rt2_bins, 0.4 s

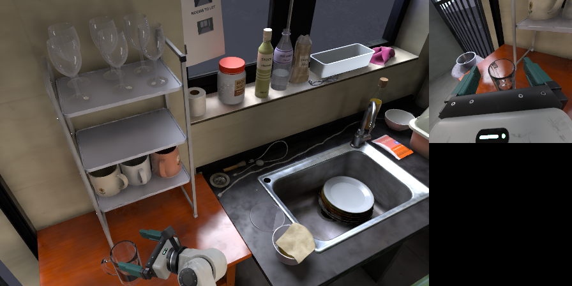R 535 -553 182, 66 -71 -24, -73 -68 0, 94. Camera 535 -40 948, -33 -69 -64, -90 44 -1

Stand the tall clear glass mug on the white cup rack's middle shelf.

0 131 125 120 125 126 128 0
